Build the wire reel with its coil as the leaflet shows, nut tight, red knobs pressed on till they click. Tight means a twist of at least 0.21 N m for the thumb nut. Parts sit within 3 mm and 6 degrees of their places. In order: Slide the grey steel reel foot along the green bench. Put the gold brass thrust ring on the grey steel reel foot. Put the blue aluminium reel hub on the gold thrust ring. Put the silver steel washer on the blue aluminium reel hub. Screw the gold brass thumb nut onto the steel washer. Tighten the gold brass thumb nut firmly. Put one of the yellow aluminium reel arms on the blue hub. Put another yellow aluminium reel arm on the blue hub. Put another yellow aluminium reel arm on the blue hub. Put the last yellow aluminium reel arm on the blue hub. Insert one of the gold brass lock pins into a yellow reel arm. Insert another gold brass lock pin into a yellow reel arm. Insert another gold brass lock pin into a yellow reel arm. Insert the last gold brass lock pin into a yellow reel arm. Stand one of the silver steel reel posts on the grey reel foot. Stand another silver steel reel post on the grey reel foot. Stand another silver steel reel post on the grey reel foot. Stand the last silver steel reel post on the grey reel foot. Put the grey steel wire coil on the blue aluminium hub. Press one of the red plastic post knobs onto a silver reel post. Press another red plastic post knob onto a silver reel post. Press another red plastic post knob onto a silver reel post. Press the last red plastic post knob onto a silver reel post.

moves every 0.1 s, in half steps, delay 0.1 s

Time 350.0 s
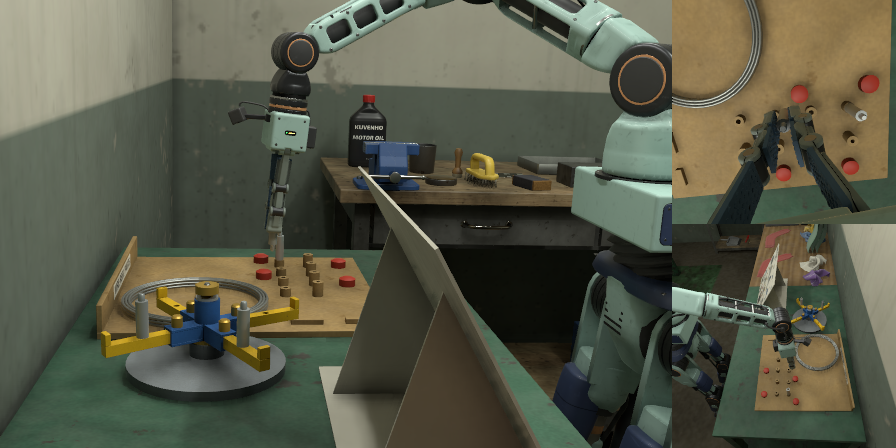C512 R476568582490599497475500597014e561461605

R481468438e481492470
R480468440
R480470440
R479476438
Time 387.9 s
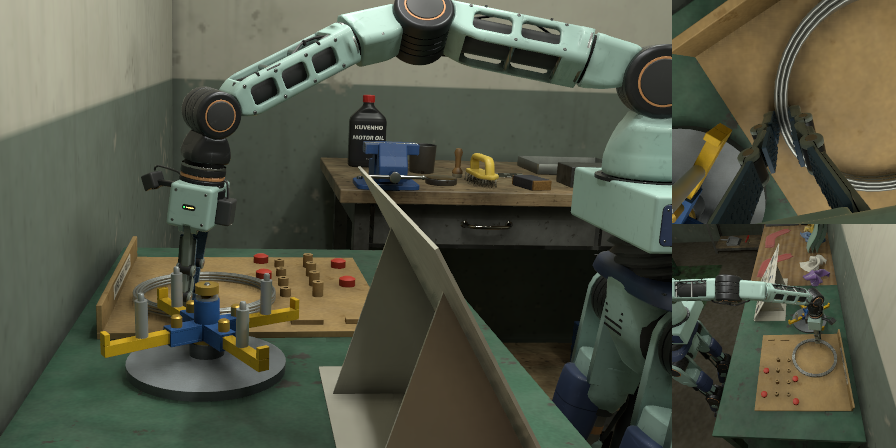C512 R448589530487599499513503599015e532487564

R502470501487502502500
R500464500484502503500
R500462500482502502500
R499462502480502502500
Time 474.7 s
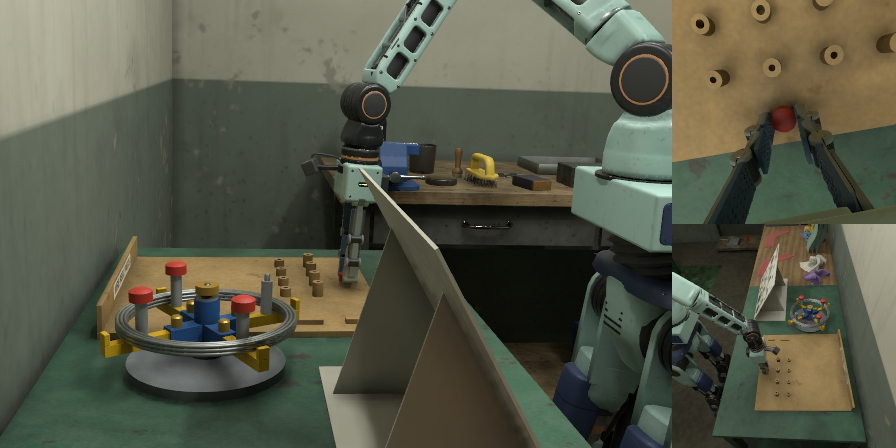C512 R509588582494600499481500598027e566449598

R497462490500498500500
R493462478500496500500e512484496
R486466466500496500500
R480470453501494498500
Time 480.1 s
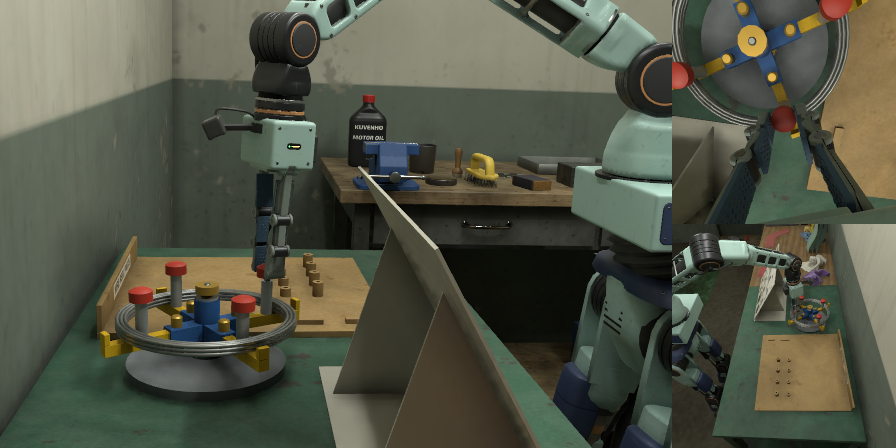C512 R480565503495600497451500587027e543457558

R500508500
R500506500
R502506501
R502510501
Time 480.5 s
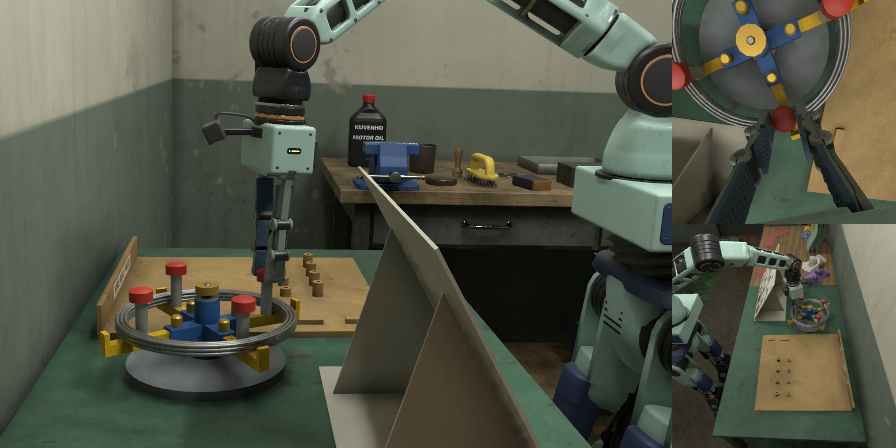C512 R480567503495600497451500587027e543458558

R502510501
R502510501
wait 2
R500508500
R500506500
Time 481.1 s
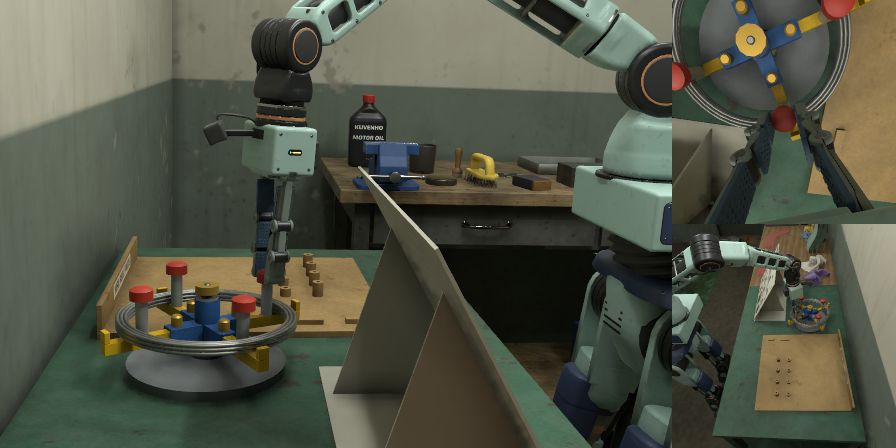C512 R480567503494600497451500587027e543458558

R500502500
R502500501
R501498503
R501496503
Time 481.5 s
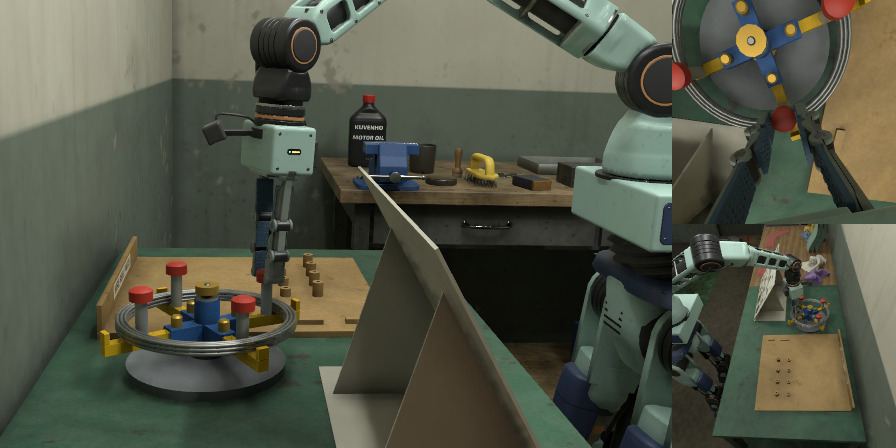C512 R480567503495600497451500587027e543458558

hold
R500496500
R500496500
hold
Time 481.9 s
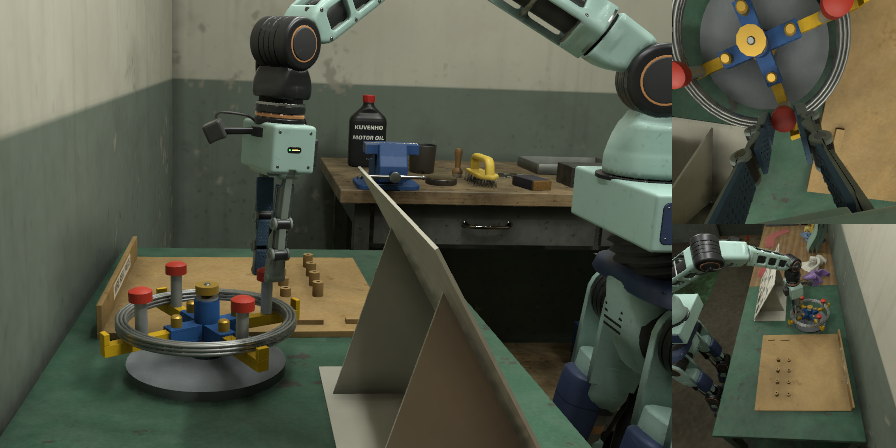C512 R480566503495600497451500587027e543458558

hold
hold
R502502501
R502506501
R500508500
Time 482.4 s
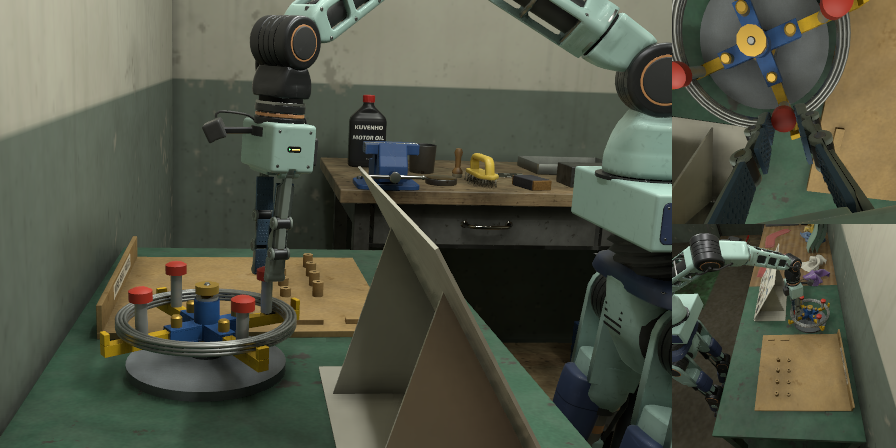C512 R480566503495600497451500587027e543457558

R500506500
hold
hold
R500504500
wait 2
R500502500500500500515
R500500500
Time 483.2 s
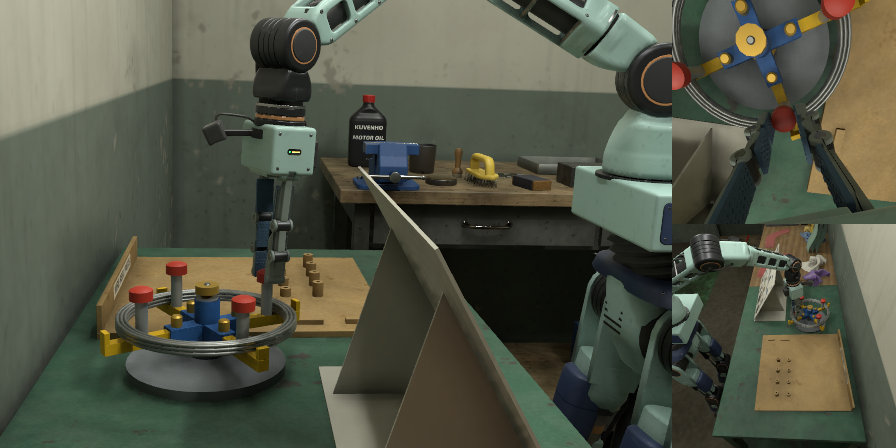C512 R480567503495600497451500587027e543458557

hold
hold
hold
hold
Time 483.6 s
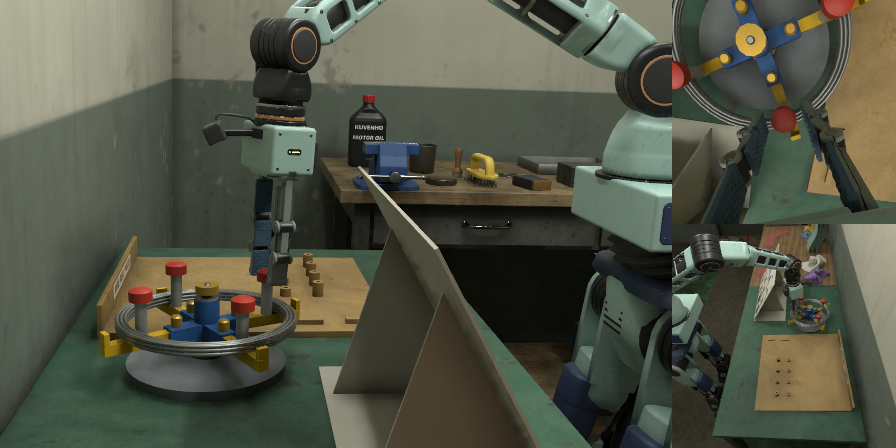C512 R480567503495600497451500587042e543458557

hold
R500494500
R502486501500500500505
R502480501
R500476500500500500509
R500468500
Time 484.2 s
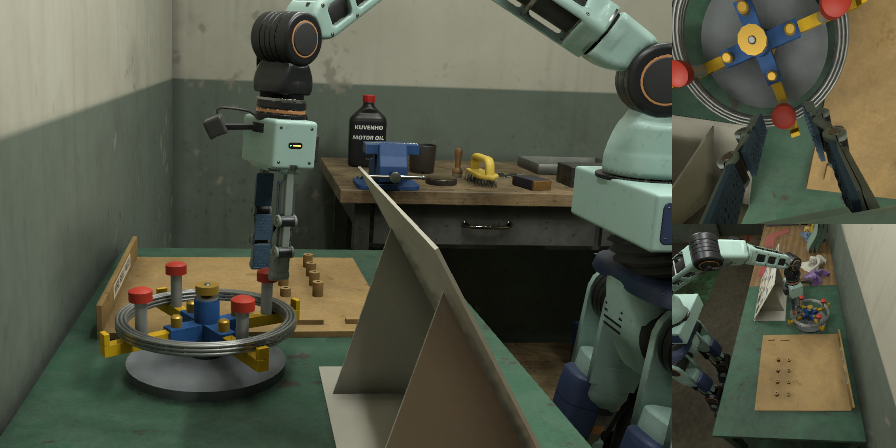C512 R481564503495600497451500587047e544456558

R501462503500498500511
R502458511
R502458520500496500522e514482522
R503464533500492500500
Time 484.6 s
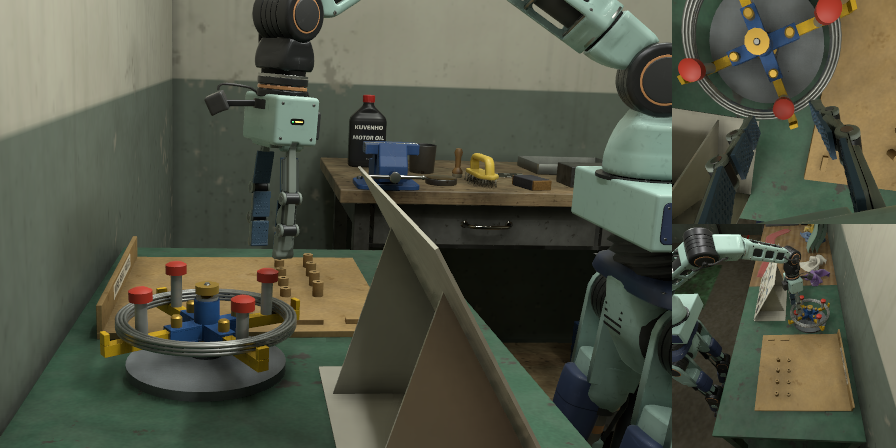C512 R481556504495600497450500587063e546452559

R505470540500490500528
R506472544501490498500
R507474547501490498526
R505474548500490500500
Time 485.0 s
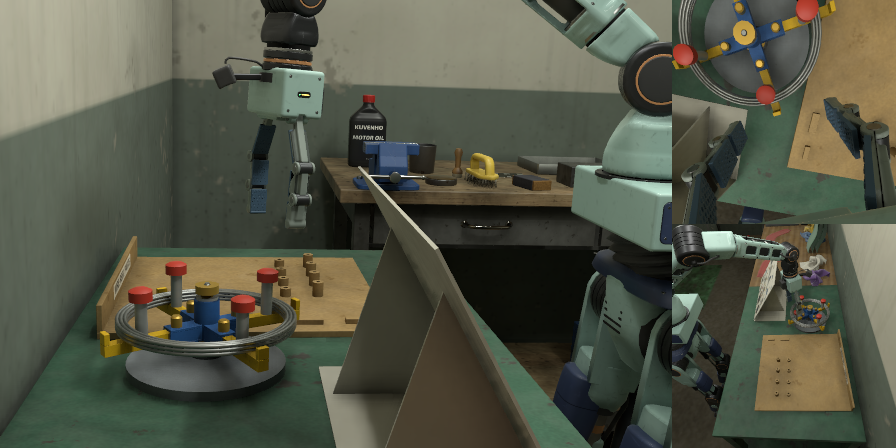C512 R482549512495600497445500583097e550448565

R505474546500490500523
R505474542501490498500
R505478535501492498514
R505482529500494500500
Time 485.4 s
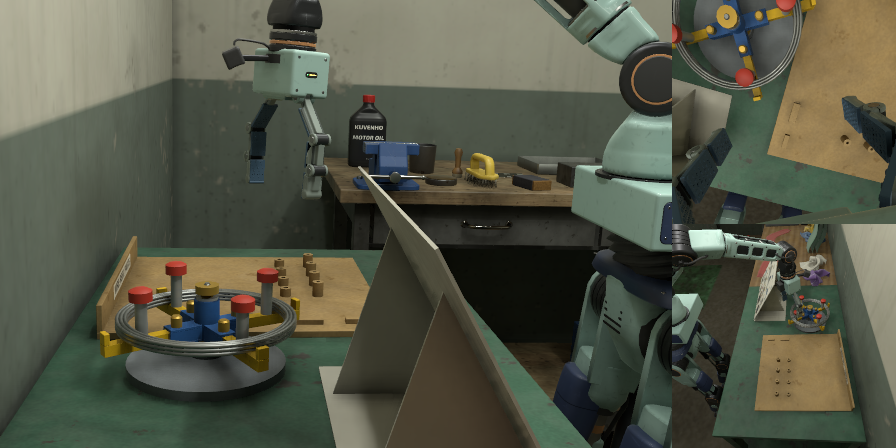C512 R483543522495600496438500579125e555444572

R504486525500494500508
R504490520
R502494513500498500500
hold
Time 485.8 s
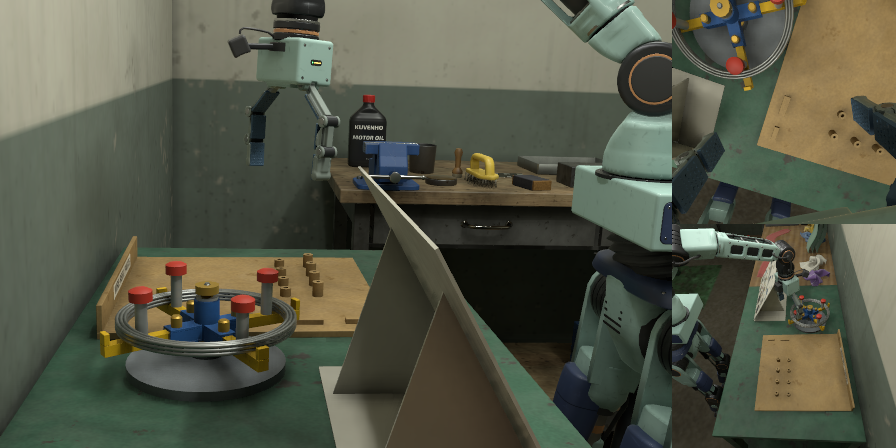C512 R484540528495600496435500576138e558442575

hold
hold
hold
hold
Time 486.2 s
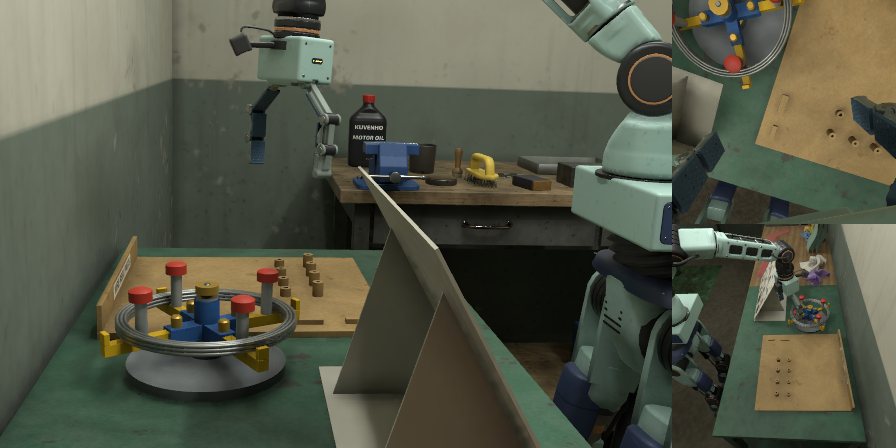C512 R484540528495600496435500576138e559442575

hold
hold
hold
hold
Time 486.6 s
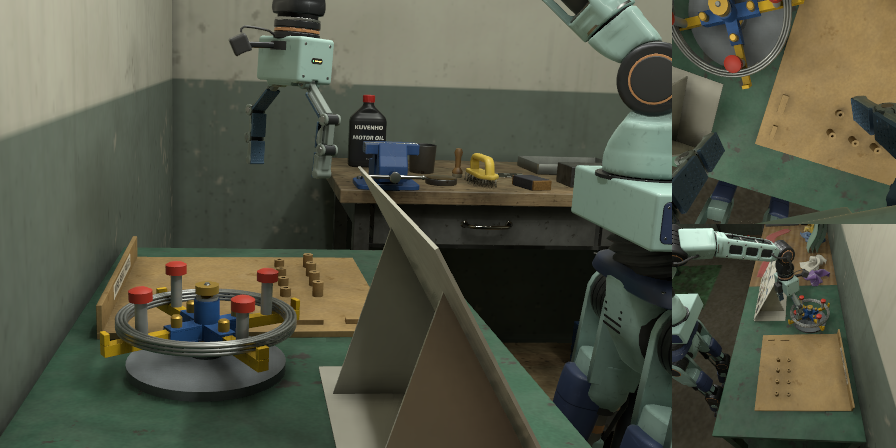C512 R484540528495600496435500576138e559442575

hold
hold
hold
hold
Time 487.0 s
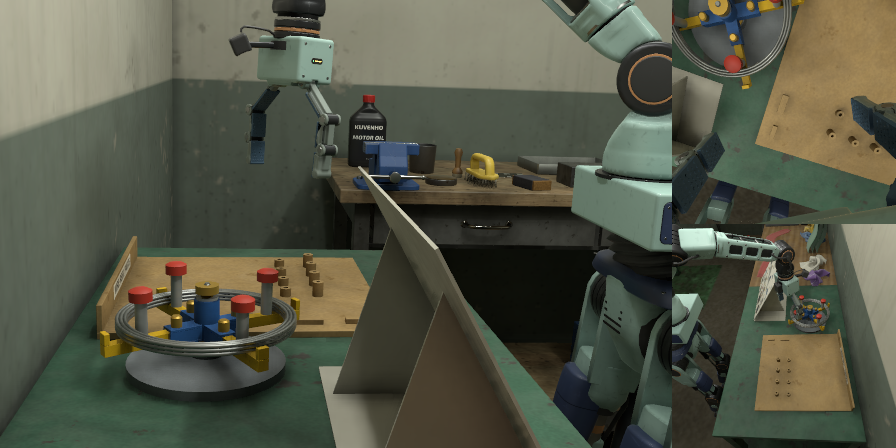C512 R484540528495600496435500576138e559442575

done
